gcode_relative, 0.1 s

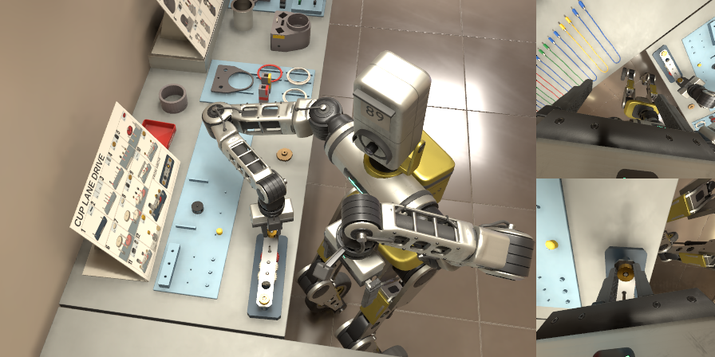R 279 -129 79, 0 -1 -100, -93 36 0, 27. L 331 231 474, 0 0 -100, 0 -100 0, 110. Base. Camera 714 584 1482, -30 -50 -81, -85 52 -1

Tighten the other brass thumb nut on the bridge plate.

T1 G91 G1 X-0.1 Y0.0 Z0.0 A0.2 B-0.3 C-4.4 S0.0
